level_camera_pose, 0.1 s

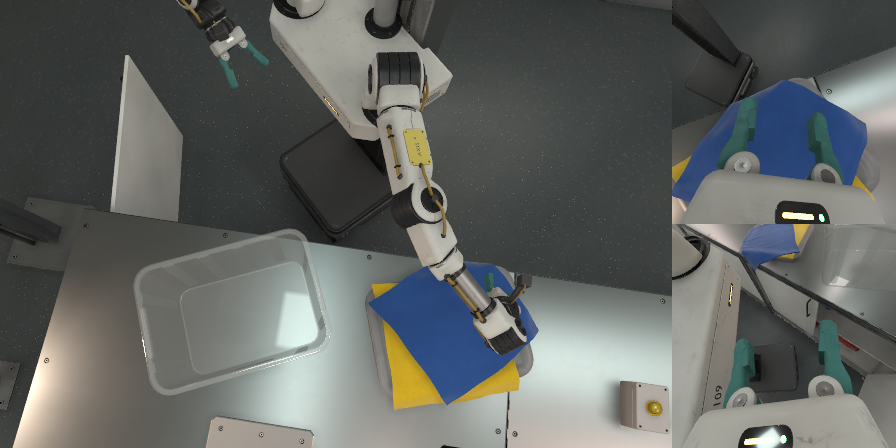R -180 968 609, 54 56 -63, -75 -3 -66, 72. L 406 1141 146, 25 77 58, 74 23 -63, 56. Camera 1296, 2 97 26, 100 -2 0
R455742402554556437425497434072 L601785287525577558574523437056

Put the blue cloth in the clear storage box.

L606788283537579549564517425056
